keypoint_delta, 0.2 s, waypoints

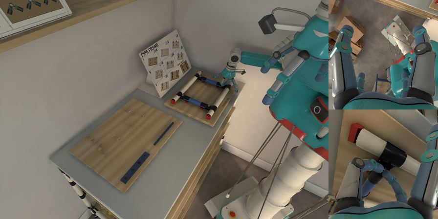R 393 767 1016, -6 100 4, -75 -1 -67, 3, tips 0 -9 112, 92 0 112, 0 7 110, -92 0 113. L 249 225 291, 0 100 0, -45 0 89, 126, tips 0 73 123, 73 0 123, 0 -73 123, -73 0 123. Base. Camera 1616, 0 70 72, 100 0 0

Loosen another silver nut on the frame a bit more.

R501502500484498503514500497t500510492i493500505m500488490r506500504 L500500500498500500498501500 B500500500
